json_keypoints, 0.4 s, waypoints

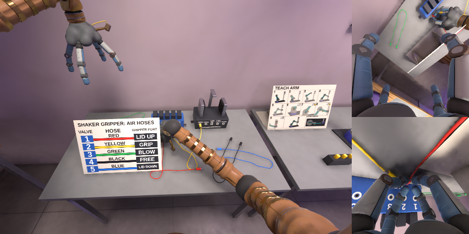R 747 68 28, 54 25 -80, 22 88 43, 18, tips 0 -19 178, 19 0 179, 0 19 179, -19 0 179. L 765 337 476, 0 0 -100, 0 -100 0, 195, tips 0 110 179, 110 0 179, 0 -110 179, -110 0 179. Base. Camera 120 -1 781, 72 -3 -70, -4 -100 0
{"right": {"points": [681.2, 37.8, 123.6, 742.3, 51.6, 19.5, 750.7, 85.0, 35.9], "thumb": [0.0, -19.0, 178.4], "index": [18.6, -0.4, 178.6], "middle": [-0.2, 18.7, 178.6], "ring": [-18.6, -0.2, 179.1]}, "left": {"points": [765.5, 336.6, 596.3, 765.3, 228.9, 476.3, 765.2, 444.3, 476.3], "thumb": [0.0, 109.8, 178.8], "index": [109.9, 0.0, 178.8], "middle": [0.0, -109.9, 178.8], "ring": [-109.8, 0.0, 178.8]}, "base": [0.0, 0.0, 0.000]}

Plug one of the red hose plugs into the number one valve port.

{"right": {"points": [681.1, 36.8, 119.0, 742.2, 50.4, 14.9, 750.7, 84.0, 31.3], "thumb": [0.0, -19.1, 178.4], "index": [19.2, -0.4, 178.3], "middle": [-0.2, 18.9, 178.6], "ring": [-18.3, 0.4, 178.4]}, "left": {"points": [765.5, 336.5, 596.2, 765.4, 228.9, 476.1, 765.3, 444.3, 476.3]}, "base": [-0.1, 0.0, 0.000]}
